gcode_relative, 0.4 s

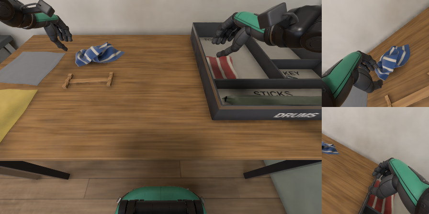R 544 -176 202, 34 34 -88, 91 13 40, 30, tips 15 24 124, 21 69 125, 4 69 125, -13 70 121, -28 72 109. L 664 369 150, 20 0 -98, -98 -2 -20, 35, tips 15 -22 124, 21 -72 125, 4 -72 125, -12 -72 122, -27 -74 109. Base. Head 0 43. Camera 168 0 416, 58 0 -82, 0 -100 0

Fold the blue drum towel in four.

T2 G91 G1 X22.0 Y16.4 Z-22.6 A0.0 B2.6 C6.9 S35.6
